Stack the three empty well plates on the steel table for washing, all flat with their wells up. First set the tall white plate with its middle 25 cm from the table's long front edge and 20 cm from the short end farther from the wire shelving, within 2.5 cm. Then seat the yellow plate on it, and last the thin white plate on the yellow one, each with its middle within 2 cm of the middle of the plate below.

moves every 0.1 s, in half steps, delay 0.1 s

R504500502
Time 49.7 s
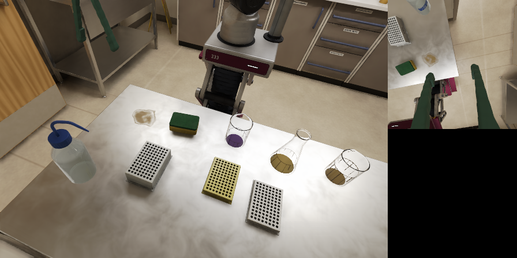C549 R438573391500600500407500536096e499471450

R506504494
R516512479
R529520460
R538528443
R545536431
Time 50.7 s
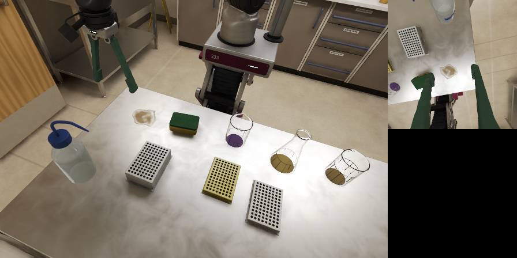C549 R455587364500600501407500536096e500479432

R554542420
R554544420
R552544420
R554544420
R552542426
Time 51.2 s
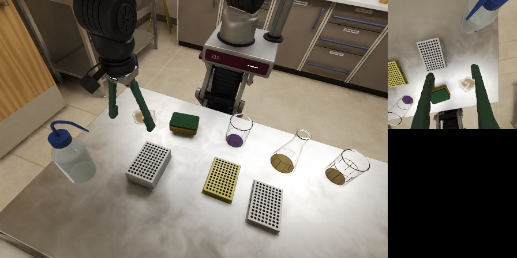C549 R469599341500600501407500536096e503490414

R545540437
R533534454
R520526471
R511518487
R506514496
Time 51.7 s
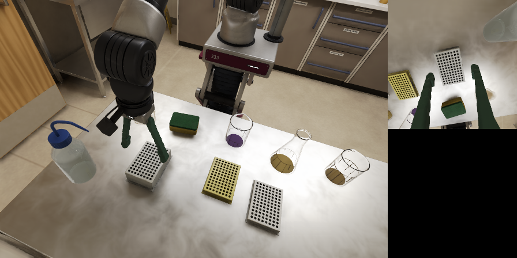C549 R479610325500600501407500536096e507503402

R504508500
hold
hold
hold
hold
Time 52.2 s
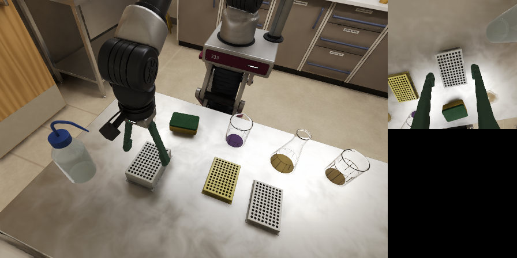C549 R480612324500600500407500536096e507504401

hold
R502496506
hold
R502496506
hold
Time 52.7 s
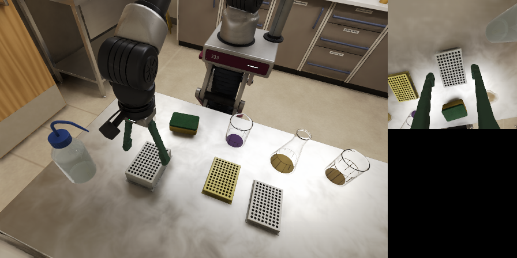C549 R480612324500600500407500536096e507504401

hold
R506514504
R508532505
R506540504
R502538504
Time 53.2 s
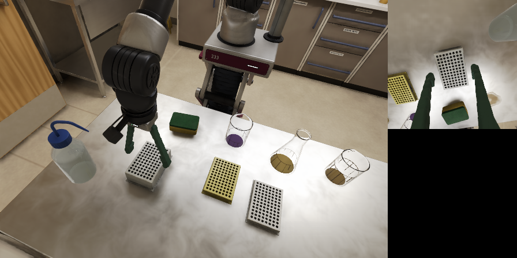C549 R480616325500600500407500536096e507505400

R502530504
R502518504
R502510504
R500504504
hold
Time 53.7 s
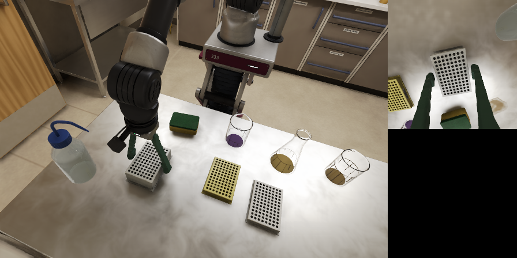C549 R480623325500600500407500536096e507509398

R502500504
R502498504500500502460
R502498504500500502460
R502496502498500500460
R502498502498500500460
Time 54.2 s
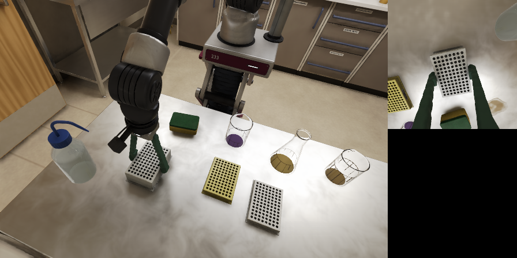C549 R480623325500600500407499536082e507509398

R502496504500500500490
R502486504500500500490
R502472502500500500490
R502456504
R502448504e494522494
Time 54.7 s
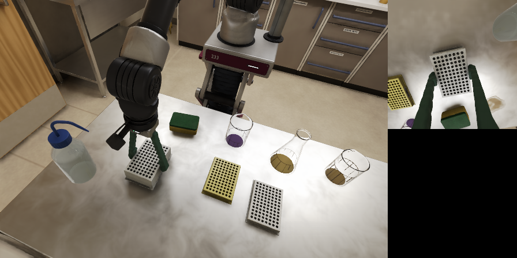C549 R480619325500600500407500536081e507508399

R502452504e495524492
R502464504
R502480502
hold
hold
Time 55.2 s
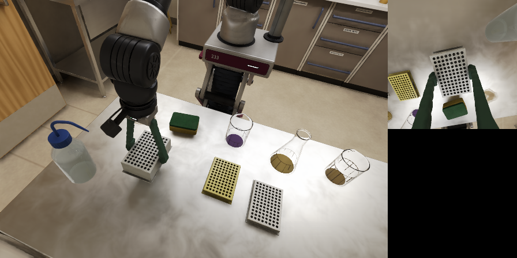C549 R480610324500600500407500536081e507503401

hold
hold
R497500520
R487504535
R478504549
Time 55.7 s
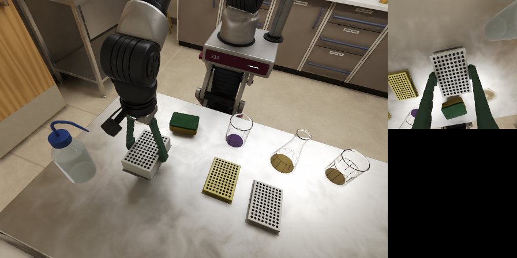C549 R480611327500600501407499536081e507502402

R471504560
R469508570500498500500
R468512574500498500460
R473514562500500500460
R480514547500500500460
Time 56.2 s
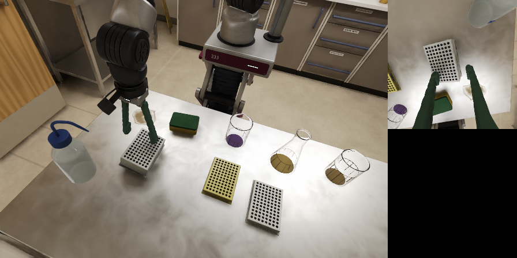C549 R472614343499600500406500535063e502495411

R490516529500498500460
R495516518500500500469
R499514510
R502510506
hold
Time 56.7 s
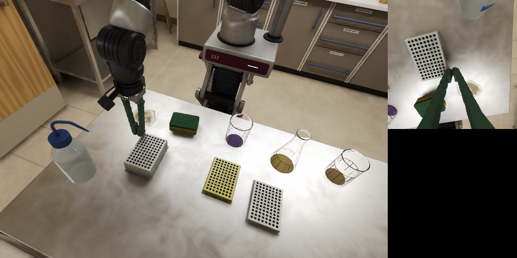C549 R469618349500600500406500535000e499494414

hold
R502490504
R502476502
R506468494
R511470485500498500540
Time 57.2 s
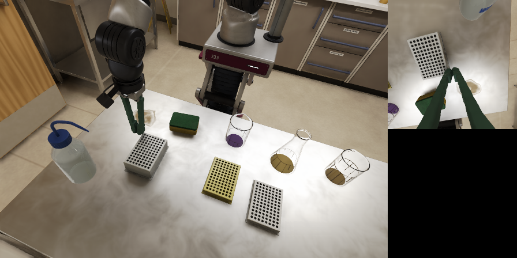C549 R469615349500600500406500535000e500493415

R518478467500496500540
R524488452500496500540
R528496446500498500540
R526500450500498500540
R519500465498498500540
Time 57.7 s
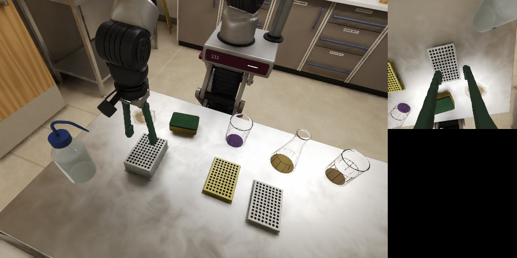C549 R475611337500600500405500533068e503496410

R514500479498498500500
hold
hold
hold
R504506500
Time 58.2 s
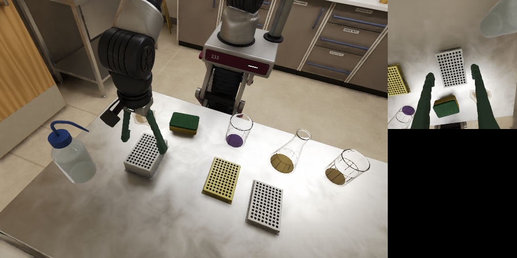C549 R477612332500600500405500531096e505499406

R508514495500502500500
R508526495
R504532498
R502532502
R502528504
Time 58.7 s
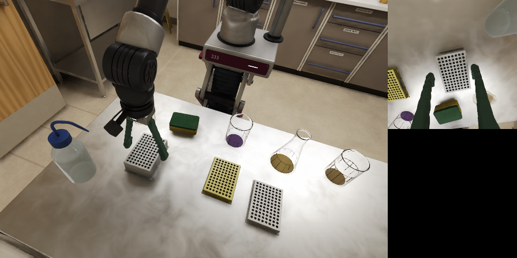C549 R478618331500600500405500532096e505502404

R504522504
R502514502
R502508504
R502504504
hold
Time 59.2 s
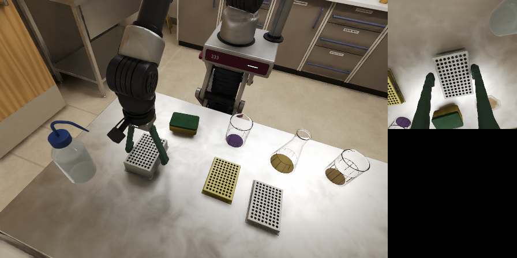C549 R478623331500600500405500532096e504505402

hold
R502498502500500500460
R502498502500500500460
R502498504500500500460
R502498504498500500490
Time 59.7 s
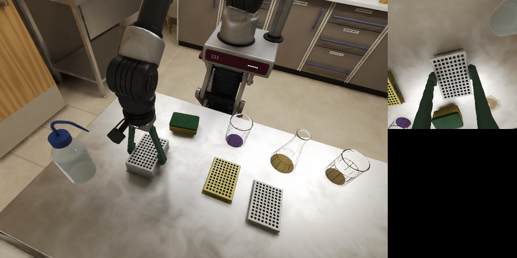C549 R478623331500600500405500532082e504506402

R502496504500500500490
R502486504500500500490
R502472502
R502456504
R502446504
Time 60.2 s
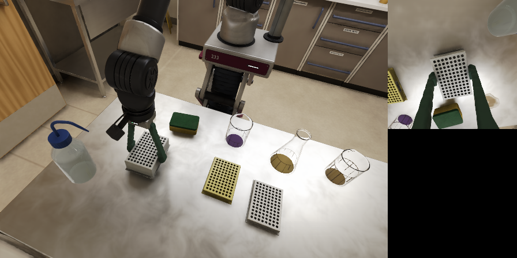C549 R478621331500600500405500532082e504504403

R502452502
R502466502
R500482504
R500492504
hold
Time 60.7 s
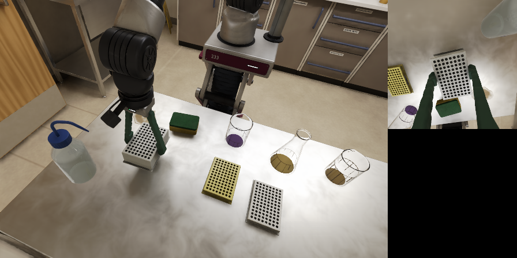C549 R478611331500600500405500532082e506499405

hold
R493502518
R481506535
R470508550500502500500
R468512558500504500500
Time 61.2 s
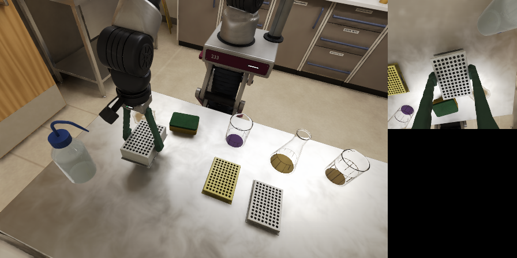C549 R475612335500600500405500533082e505498407

R470516556500504500500
R476516546500504500500e472530500
R485516533e477536492
R495516518
R499514510
